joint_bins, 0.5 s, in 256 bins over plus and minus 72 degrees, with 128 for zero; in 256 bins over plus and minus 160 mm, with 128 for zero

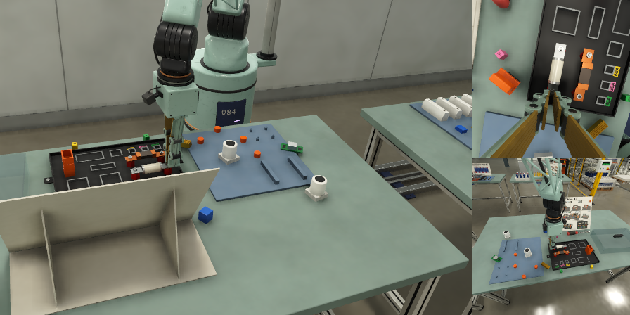R joints 33 33 111 -1 36 54, 614 -389 856, -1 0 -100, -100 -6 1, 9. Torso joints 5. Base. Camera 1671 -719 1617, -74 37 -56, 38 92 10

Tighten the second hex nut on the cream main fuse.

128 129 125 128 130 205 0 128 128 128 128
